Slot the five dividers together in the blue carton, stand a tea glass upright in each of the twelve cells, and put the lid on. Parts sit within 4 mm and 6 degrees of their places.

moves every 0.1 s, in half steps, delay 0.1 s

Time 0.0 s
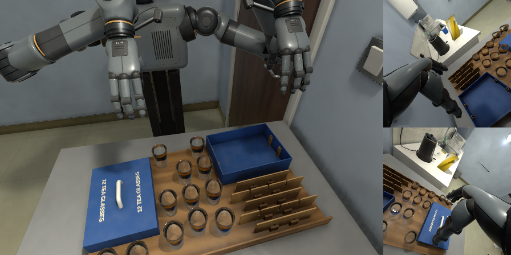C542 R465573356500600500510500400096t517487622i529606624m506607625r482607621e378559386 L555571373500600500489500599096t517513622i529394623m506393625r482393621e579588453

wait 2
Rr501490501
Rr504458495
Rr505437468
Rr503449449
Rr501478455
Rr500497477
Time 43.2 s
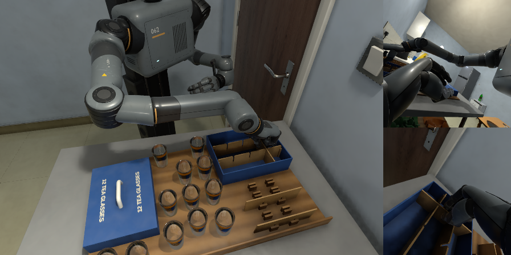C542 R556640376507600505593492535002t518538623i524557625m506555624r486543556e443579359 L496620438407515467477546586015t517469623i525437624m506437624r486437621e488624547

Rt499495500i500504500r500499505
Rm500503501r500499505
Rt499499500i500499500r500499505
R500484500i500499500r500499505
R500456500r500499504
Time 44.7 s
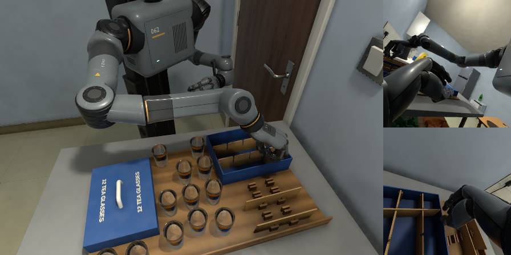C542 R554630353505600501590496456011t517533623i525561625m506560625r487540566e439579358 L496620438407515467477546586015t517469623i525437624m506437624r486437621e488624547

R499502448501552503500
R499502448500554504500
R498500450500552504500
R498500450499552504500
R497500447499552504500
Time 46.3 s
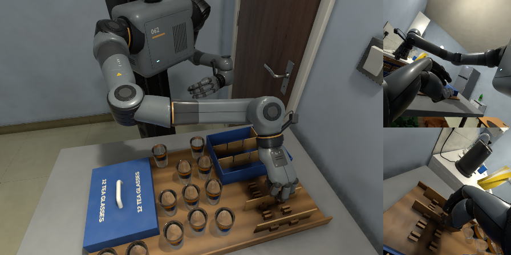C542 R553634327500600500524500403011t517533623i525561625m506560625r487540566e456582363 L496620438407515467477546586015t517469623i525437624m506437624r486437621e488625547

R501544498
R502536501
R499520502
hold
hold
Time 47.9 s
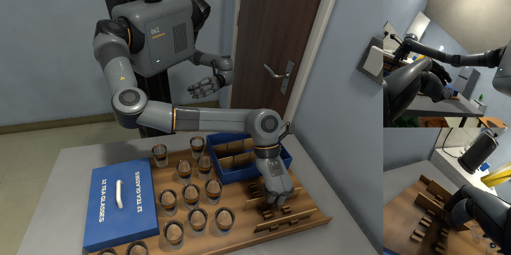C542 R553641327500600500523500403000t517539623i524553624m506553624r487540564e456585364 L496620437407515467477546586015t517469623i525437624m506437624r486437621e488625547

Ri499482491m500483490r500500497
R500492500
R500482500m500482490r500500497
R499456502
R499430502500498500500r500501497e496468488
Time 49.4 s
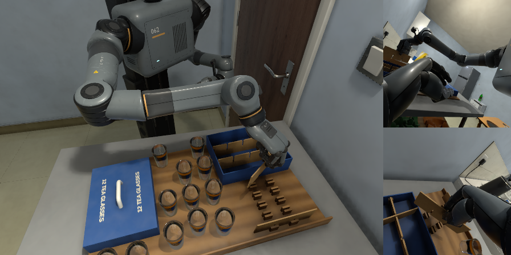C542 R548621346500600499580500439000t516540622i524553624m506553624r487542557e437576357 L496620438407515467477546586015t517469623i525437624m506437624r486437621e488624547

R488502547502452501500
R488502547502450501500
R488502547500450500500e480484496
R488502547500450500500
R488502547502450501500
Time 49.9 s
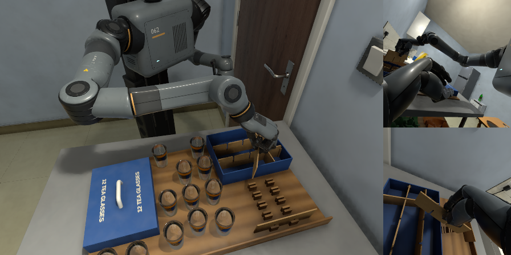C542 R545621359500600499599500483000t516540622i524553624m506553624r487542557e431573356 L496620437407515467477546586015t517469623i525437624m506437624r486437621e488624547

R488502547502452501500
R489502545500452500500
R490502543500454500500
R493502536502464501500
R494502526502474501500
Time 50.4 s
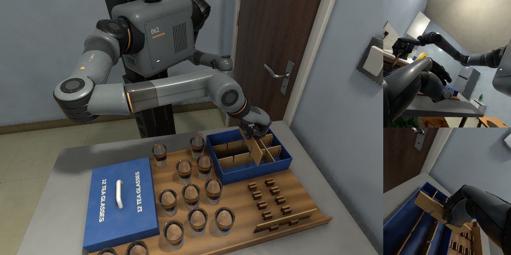C542 R542622371500600500597500526000t516540622i524553624m506553624r487542557e430572356 L496620438407515467477546586015t517469623i525437624m506437624r486437621e488624547

R498500512500486500500
hold
hold
hold
Rt509532483r500501499
Rt510532483
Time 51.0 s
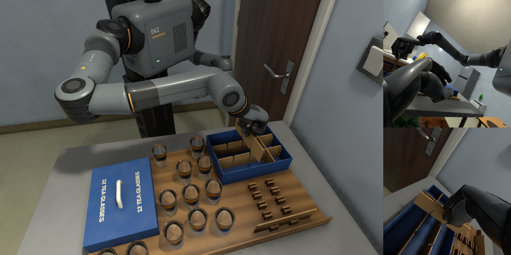C542 R542622373500600500595500532000t516540622i524553624m506553624r487542557e431572356 L496620437407515467477546586015t517469623i525437624m506437624r486437621e488624547

Ri498481491
Rt507532483m500485490
Rt505532483m500486491
Rt504532483
hold
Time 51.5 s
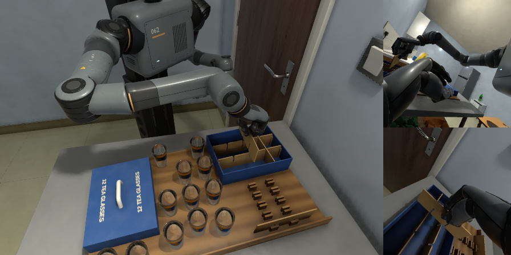C542 R542622373500600500595500532000t519540623i524554625m506551624r486543556e431572356 L496620437407515467477546586015t517469623i525437624m506437624r486437621e488624547

hold
hold
R500502500500492496500
R498504499500484489500
R498506499502484488500
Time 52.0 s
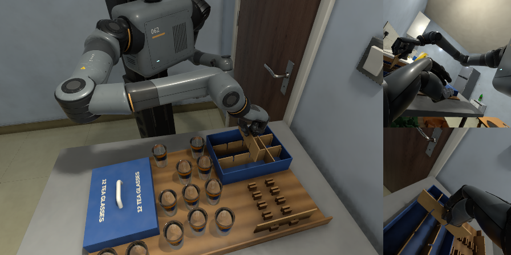C542 R542622373503600500593497536000t518540623i524554625m506551624r486543556e430572356 L496620438407515467477546586015t517469623i525437624m506437624r486437621e488624547

R498506499502486490500
R500508500500492494500
R500510500
R499512502
R499510502
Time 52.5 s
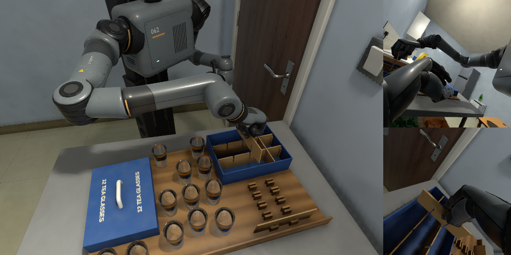C542 R542625373509600501590491543000t518540623i524554625m506551624r486543556e428574357 L496620437407515467477546586015t517469623i525437624m506437624r486437621e488624547

R499508504
R500508504
R500508504
R500510500502500501500
R499512497504500501500
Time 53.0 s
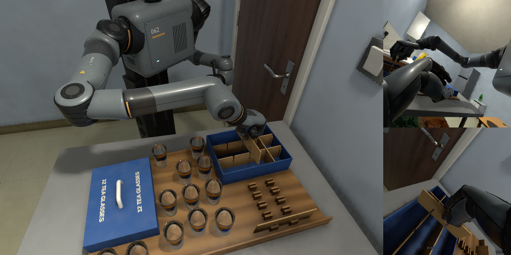C542 R542627374509600501590491543000t518540623i524554625m506551624r486543556e428576357 L496620438407515467477546586015t517469623i525437624m506437624r486437621e488624547

R500512496506500502500
R501510496506500500500
R503508497504500500500
R501504498502500501500
hold
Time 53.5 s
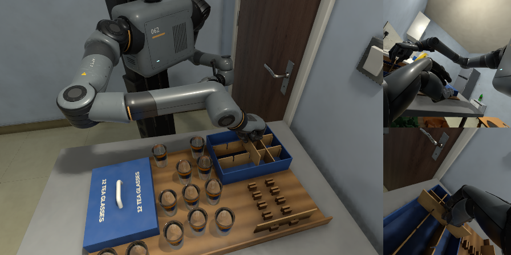C542 R542630373508600506590490543000t518540623i524554625m506551624r486543556e429577357 L496620437407515467477546586015t517469623i525437624m506437624r486437621e488624547

hold
hold
hold
R502508501e503496499
R502518501
R500524500
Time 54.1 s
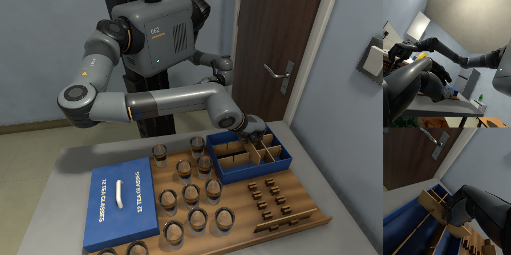C542 R542632373508600506590490543000t518540623i524554625m506551624r486543556e429577357 L496620438407515467477546586015t517469623i525437624m506437624r486437621e488625547

R500528500
R500528500500502500500
R500528500
R500524500
R500518500
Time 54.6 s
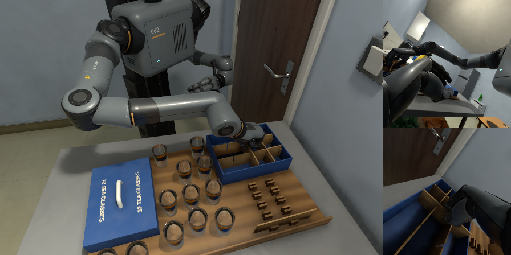C542 R542639373508600506590491542000t518540623i524554625m506551624r486543556e430580358 L496620437407515467477546586015t517469623i525437624m506437624r486437621e488625547

R500508500
hold
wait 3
Rt503517493i499490496m500493496
Rt499500500i500499500m500499500
Rt500499500i500501500m500501500
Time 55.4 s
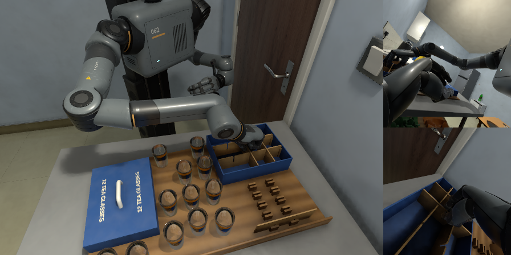C542 R542640373508600506590490542000t518539623i524555625m506552624r486543556e430581358 L496620438407515467477546586015t517469623i525437624m506437624r486437621e488625547

Rt500499500i500501500m500501500
Rt500499499i500502499m500502499
Rt500498500i500503500m500503500
Rt499495500i501505500m500507500r500498504
Ri500504500r500497506
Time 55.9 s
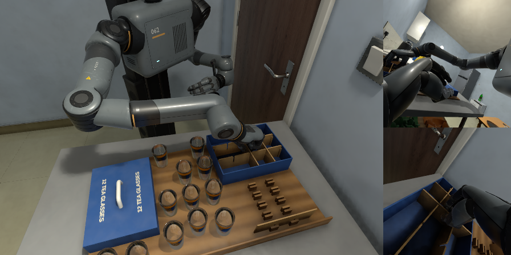C542 R542640373508600506590491542006t518535623i525559625m506556624r486542557e430581358 L496620437407515467477546586015t517469623i525437624m506437624r486437621e488625547

Rt499498501i500502500r500498507
Rr500499506
R500486500r500500504
R500460500r500500503
R502448490499508502500
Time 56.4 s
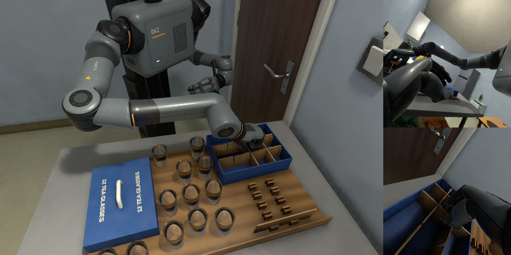C542 R543636373508600506590490542011t517533624i525561625m506560624r487540566e430579357 L496620437407515467477546586015t517469623i525437624m506437624r486437621e488625547

R505454470501526503500
R513470451501540503500
R515486444501546503500
R514498441501550503500
R515502439501550503500
